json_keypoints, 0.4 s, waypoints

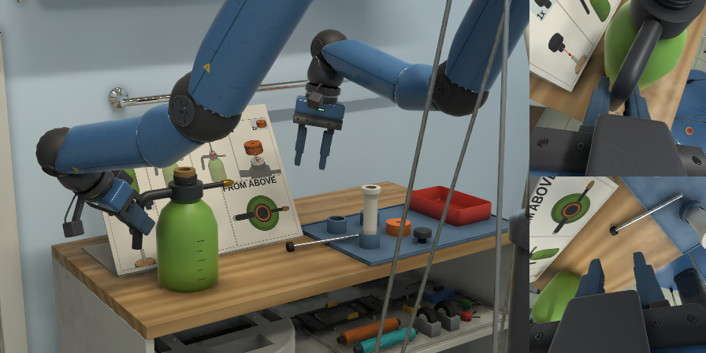R 583 -187 185, 8 15 -99, -64 -75 -16, 38. L 602 192 129, 15 -69 -71, -98 -18 -3, 22. Base. Camera -645 895 594, 76 -60 -26, -62 -78 -1
{"right": {"points": [574.2, -204.6, 303.7, 601.9, -164.9, 190.1, 565.0, -208.6, 180.6]}, "left": {"points": [584.2, 275.2, 214.1, 581.4, 188.5, 128.6, 622.2, 195.9, 129.8]}, "base": [0.0, 0.0, 0.000]}

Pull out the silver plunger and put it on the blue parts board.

{"right": {"points": [570.5, -229.0, 215.6, 608.1, -189.3, 104.8, 551.0, -196.5, 98.1]}, "left": {"points": [584.1, 275.4, 213.8, 591.8, 190.6, 128.7, 611.8, 194.2, 129.3]}, "base": [0.0, 0.2, 0.000]}
